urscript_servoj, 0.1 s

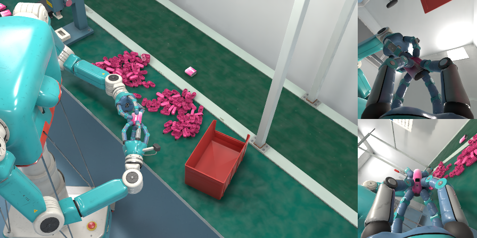R joints 20 12 -27 84 118 -61 107, 404 25 161, -3 99 17, -31 15 -94, 19, tips 0 -16 121, 16 0 123, 0 16 122, -17 0 122. L joints 1 25 -30 109 -59 26 11, 398 63 164, 48 -86 16, 86 42 -29, 21, tips 0 16 120, 18 0 121, 0 -18 122, -18 0 122. Torso joints 450. Camera 539 -938 1376, 1 64 -77, 100 2 3
servoj([0.3467, 0.2065, -0.4713, 1.4589, 2.0552, -1.0568, 1.8624]) # right
rq_move(217) # right
set_thumb([0.000, -0.016, 0.121]) # right
set_index([0.016, 0.000, 0.123]) # right
set_middle([0.000, 0.016, 0.122]) # right
set_ring([-0.017, 0.000, 0.122]) # right
servoj([0.0220, 0.4411, -0.5149, 1.9073, -1.0231, 0.4582, 0.1969]) # left
rq_move(212) # left
set_thumb([0.000, 0.016, 0.120]) # left
set_index([0.018, 0.000, 0.121]) # left
set_middle([0.000, -0.018, 0.122]) # left
set_ring([-0.018, 0.000, 0.122]) # left
set_torso([0.450])

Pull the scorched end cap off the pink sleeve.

servoj([0.3379, 0.2256, -0.4590, 1.4602, 2.0638, -1.0741, 1.8577]) # right
rq_move(247) # right
set_thumb([0.000, 0.009, 0.103]) # right
set_index([-0.021, 0.000, 0.091]) # right
set_middle([0.000, -0.019, 0.092]) # right
set_ring([0.020, 0.000, 0.092]) # right
servoj([0.0138, 0.4493, -0.4986, 1.9112, -1.0149, 0.4605, 0.1965]) # left
rq_move(243) # left
set_thumb([0.000, -0.006, 0.105]) # left
set_index([-0.016, 0.000, 0.094]) # left
set_middle([0.000, 0.016, 0.094]) # left
set_ring([0.017, 0.000, 0.094]) # left
